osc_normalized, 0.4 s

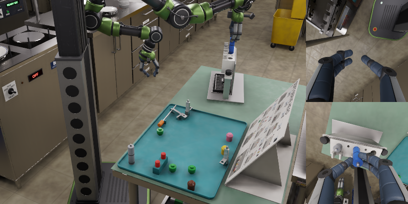R 656 88 1174, -5 -3 -100, 9 -100 2, 13, tips 0 -16 144, 12 11 145, -12 16 146. L 249 228 911, 19 1 -98, -98 -4 -19, 20, tips 0 19 145, 12 -18 147, -12 -18 147. Base. Camera 260 -1524 1772, 0 86 -51, 100 0 0

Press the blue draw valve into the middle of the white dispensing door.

[0.002, 0.000, 0.011, 0.000, 0.000, 0.000, 1.00, 0.000, -0.038, 0.028, 0.000, 0.027, 0.008, 0.000, 0.019, 0.011, 0.000, 0.000, 0.000, 0.000, 0.000, 0.000, 0.67, 0.000, 0.000, 0.000, 0.000, 0.000, 0.000, 0.000, 0.000, 0.000, 0.000, 0.000, 0.000]
